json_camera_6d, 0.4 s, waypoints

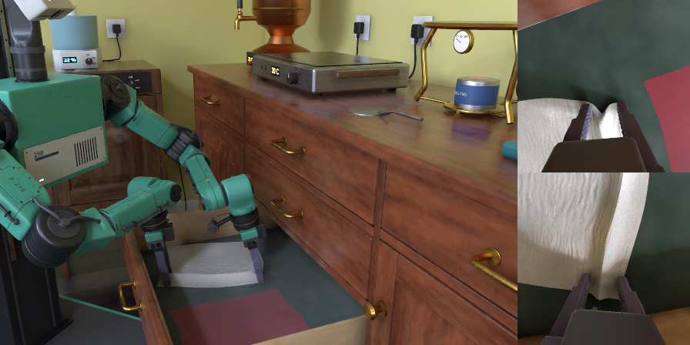R -227 257 1195, 16 93 33, 10 32 -94, 36. L 1 251 1209, 22 92 34, 15 31 -94, 35. Camera 1077, 0 -95 -32
{"right": {"position": [-0.227, 0.257, 1.195], "rotation": [0.982, -0.182, 0.044, 0.101, 0.316, -0.943], "gripper": 0.036}, "left": {"position": [0.001, 0.251, 1.209], "rotation": [0.965, -0.255, 0.065, 0.146, 0.313, -0.939], "gripper": 0.035}}

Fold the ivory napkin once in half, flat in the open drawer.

{"right": {"position": [-0.228, 0.256, 1.205], "rotation": [0.983, -0.180, 0.041, 0.097, 0.317, -0.943], "gripper": 0.018}, "left": {"position": [0.000, 0.250, 1.220], "rotation": [0.966, -0.250, 0.065, 0.146, 0.319, -0.936], "gripper": 0.017}}
